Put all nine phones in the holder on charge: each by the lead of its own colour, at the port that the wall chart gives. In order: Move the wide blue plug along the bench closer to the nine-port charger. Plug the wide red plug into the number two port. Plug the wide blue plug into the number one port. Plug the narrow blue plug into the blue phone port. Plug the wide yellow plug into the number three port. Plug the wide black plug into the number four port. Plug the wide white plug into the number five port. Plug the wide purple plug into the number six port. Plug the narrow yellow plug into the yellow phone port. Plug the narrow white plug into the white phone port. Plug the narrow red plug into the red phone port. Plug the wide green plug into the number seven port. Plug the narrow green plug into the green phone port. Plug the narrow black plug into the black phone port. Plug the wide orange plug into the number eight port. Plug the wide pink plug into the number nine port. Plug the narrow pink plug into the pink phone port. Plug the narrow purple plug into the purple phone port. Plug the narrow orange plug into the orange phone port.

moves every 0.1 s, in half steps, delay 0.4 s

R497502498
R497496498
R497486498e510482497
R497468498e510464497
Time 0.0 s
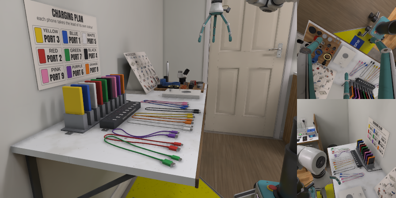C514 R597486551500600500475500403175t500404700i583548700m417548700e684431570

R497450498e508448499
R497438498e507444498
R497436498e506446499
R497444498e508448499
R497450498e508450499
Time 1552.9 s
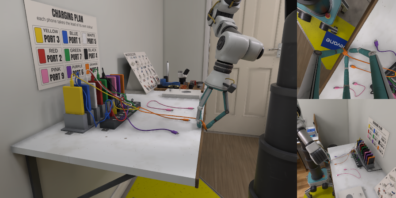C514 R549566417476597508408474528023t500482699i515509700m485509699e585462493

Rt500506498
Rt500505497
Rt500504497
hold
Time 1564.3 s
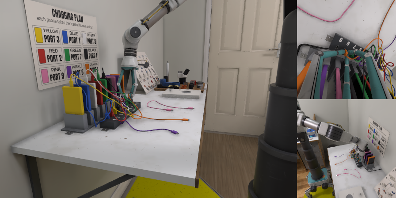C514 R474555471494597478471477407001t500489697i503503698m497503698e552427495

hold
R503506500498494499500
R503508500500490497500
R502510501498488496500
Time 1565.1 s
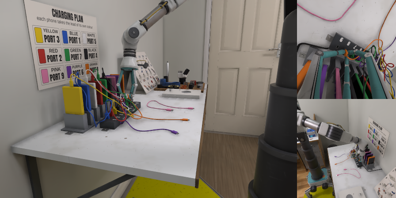C514 R474556471496597477475477406001t500489697i503503698m497503698e550428493

R510508497506518509500
R508508496508516503500
R504508498506512499500
R503508500501502496500
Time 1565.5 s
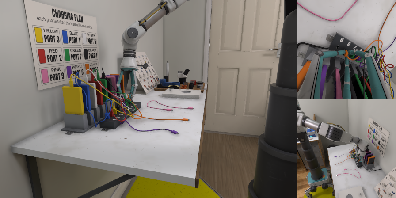C514 R474556471493597477472476407001t500490696i503504698m497504698e552428494

R502508501498494496500
R502508501495490496500
R504508501497492498500
hold
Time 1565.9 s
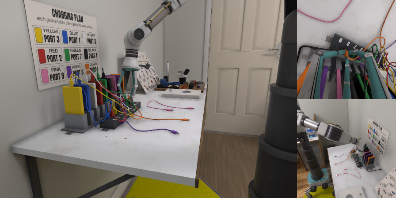C514 R474556471491598480467479408001t500490696i503504698m497504698e553427495

hold
R506508499500498500500
hold
hold
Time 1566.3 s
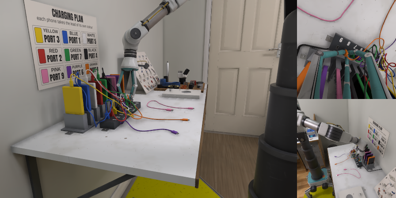C514 R474556471494597478471477407001t500490696i503504698m497504698e552428494

R507510500498496499500
R506512502496492495500
R506514502495490494500
R503516502495492494500t500534484
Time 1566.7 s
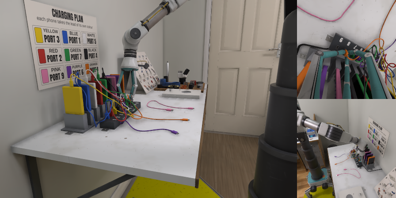C514 R474556471494597478471478407001t500490696i503504698m497504698e552428494

R506516502497498500500e490510490
R510514500500506507500
R514514498504512511500
R514512495507516510500
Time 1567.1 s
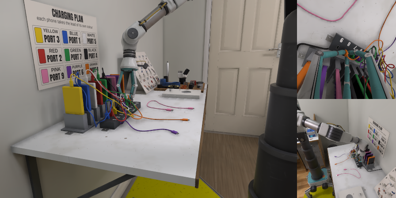C514 R474557471498597476475476406001t500490696i503504698m497504698e550430493

R511512496508514503500
R505512496507510498500
R503512500502502494500
R504512501498494493500
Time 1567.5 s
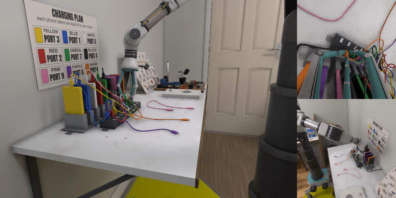C514 R475557471491597479470477407001t500490696i503504698m497504698e552427495

R506512502495492496500
R506512502494492498500
hold
hold
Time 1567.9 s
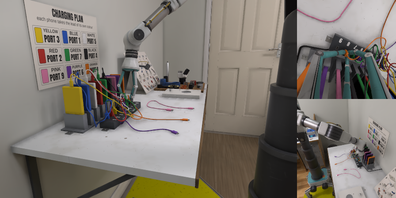C514 R474557471492598481468479408001t500490696i503504698m497504698e551427494

hold
hold
R507516500500496497500
R509518502498494496500
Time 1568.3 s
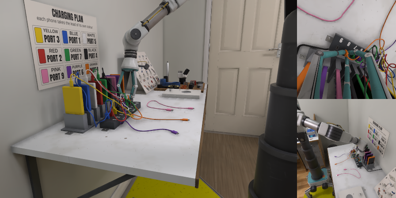C514 R474557471494597478471477407001t500490696i503504698m497504698e551428494

R508522503496492495500
R508524503496494495500
R509524502496498499500
R510520500499504504500
R513514500504510508500
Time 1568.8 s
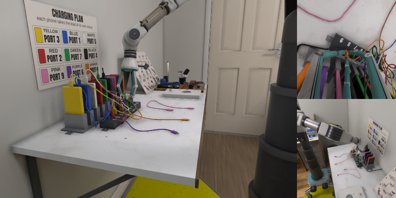C514 R474557471496597477474476406001t500491696i503504698m497505698e550429493

R512514497507512508500e504490505
R511514496508510503500
R508514496507506498500
R507514498502500494500
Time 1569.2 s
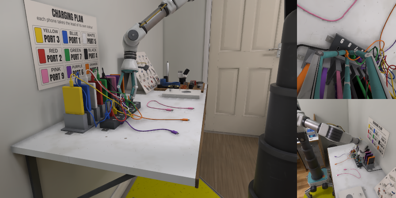C514 R475558471492597477472476407001t500491695i503505699m497505698e552429494

R506514499498496493500
R507514500495494496500
hold
R510514500496496499500
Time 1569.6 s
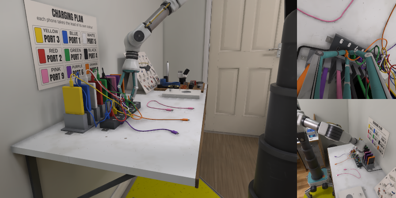C514 R474558471492598481469479407001t500491696i504504699m498505698e551427494

R508514499498498499500
hold
R508514499
hold
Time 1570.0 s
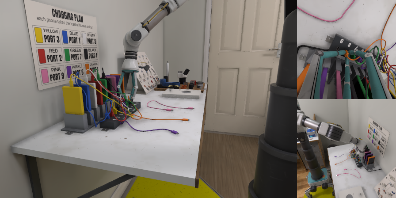C514 R474558471493597478471477407001t500491696i503504699m497505698e551428494

hold
R508518499
R508520499
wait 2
R508516499
